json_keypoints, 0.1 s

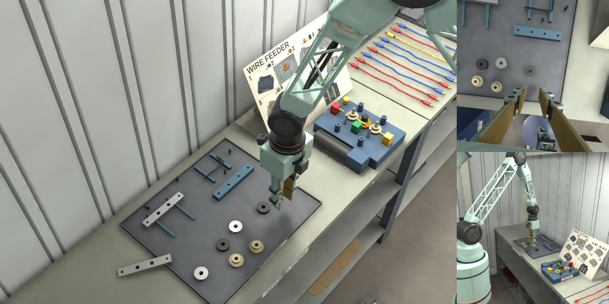R 636 209 883, 1 -2 -100, 0 -100 2, 36. Base. Camera 122 929 2099, 46 -46 -76, -73 -69 -3
{"arm": {"points": [635.3, 211.0, 1002.8, 636.1, 236.5, 882.2, 635.8, 180.9, 883.3]}, "base": [0.0, 0.0, 0.000]}

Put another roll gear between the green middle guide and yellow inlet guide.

{"arm": {"points": [627.6, 266.5, 997.8, 627.9, 294.6, 877.8, 627.7, 238.9, 877.7]}, "base": [-0.1, 0.1, 0.000]}
